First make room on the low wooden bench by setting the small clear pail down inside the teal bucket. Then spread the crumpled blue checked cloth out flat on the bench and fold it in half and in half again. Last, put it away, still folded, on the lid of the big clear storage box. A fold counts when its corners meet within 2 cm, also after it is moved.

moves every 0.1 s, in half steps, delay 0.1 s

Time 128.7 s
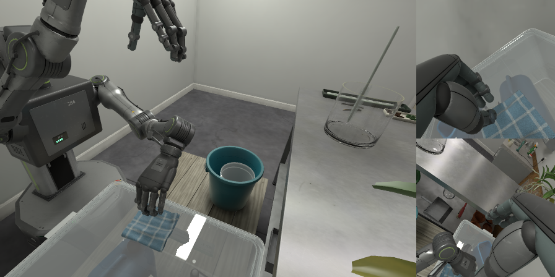C534 R471529387500600500593500463114t518487647i525624648m505625649r485625645l467623622e395541393 L465637355492598480536522591011t518459648i525430649m505430649r485430645l467428630e439621452

L458578443t500501500i500501500
L476564468t500496499i500503499m500502499
L488550486t500500501i500499500m499500500
L496534499t500499500i500501500m500500499
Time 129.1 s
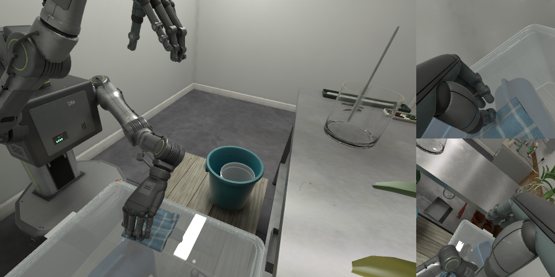C534 R471529387500600500593500463114t518487647i525624648m505625649r485625645l467623622e395541393 L459650345491597476536525590006t518456647i525433648m505432648r485430645l467428630e432628446

L499530506t500502501i500498501m500499501
L501522510
L501516510
L501510510
